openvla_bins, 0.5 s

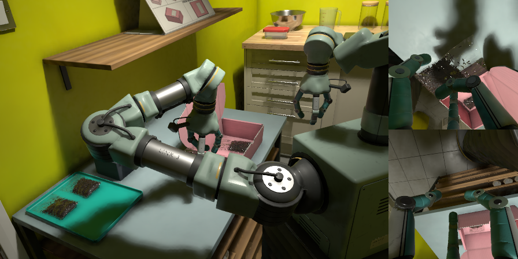R 384 -43 1000, 8 88 47, -95 21 -24, 47, tips 0 -32 146, 27 16 146, -27 16 146. L 15 70 892, -7 83 55, -86 -33 39, 68, tips 0 -21 110, 46 -25 149, -45 -25 149. Base. Camera 1413, -8 -88 -48

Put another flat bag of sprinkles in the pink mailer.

128 128 128 128 128 128 84 128 128 128 128 128 128 128 128 128 131 119 126 130 123 130 95 128 128 128 128 128 128 128 128 128 128 128 128
